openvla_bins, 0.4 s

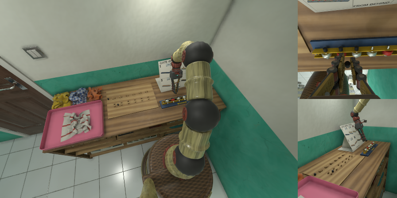R 232 -76 987, 9 83 55, 97 -20 13, 14. Base. Camera 934, 0 -52 -85

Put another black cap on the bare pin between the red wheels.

177 120 153 100 133 123 19 128 128 128
